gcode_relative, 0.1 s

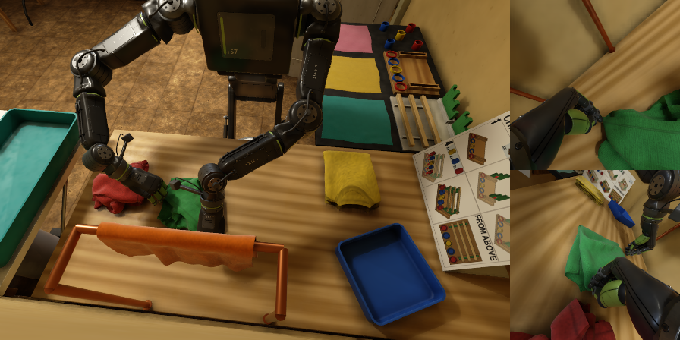R 478 -268 23, 1 6 -100, 18 98 6, 0, tips 14 53 119, 22 55 124, 4 52 123, -13 53 122, -28 55 109. L 615 -66 37, -5 0 -100, -100 4 5, 0, tips 14 -58 118, 22 -47 124, 4 -49 124, -13 -47 122, -28 -49 110. Base. Camera 830 92 812, -51 -5 -86, -10 100 0

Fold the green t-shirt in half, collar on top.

T1 G91 G1 X-1.4 Y1.6 Z5.5 A-0.4 B0.1 C-0.4 S0.0
T2 G91 G1 X-1.1 Y-0.6 Z3.7 A0.0 B-0.4 C-0.2 S0.0
